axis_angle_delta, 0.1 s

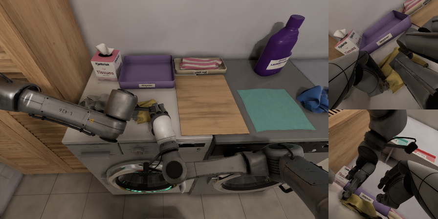R 530 45 70, 87 25 -42, 40 11 91, 12, tips 16 37 134, 25 65 135, 6 65 135, -11 65 131. L 553 123 22, 3 1 -100, -99 -16 -3, 0, tips 17 -43 133, 17 -62 134, 7 -49 68, -11 -46 60. Base. Head 0 49. Camera 133 1 550, 66 0 -75, 0 -100 0

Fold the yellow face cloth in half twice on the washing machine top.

right position: 0.0 0.0 0.0; gripper: 1.2; thumb: 0.0 0.0 0.0; index: 0.0 0.0 0.0; middle: 0.0 0.0 0.0; ring: 0.0 0.1 0.0
left position: 0.0 0.0 -0.2; rotation: 0.23 -0.97 -0.05 1.6; thumb: 0.1 -1.1 -0.4; index: 0.2 1.1 -0.4; middle: 0.0 0.0 0.1; ring: 0.0 0.0 0.0
base: 0.0 0.0 0.0
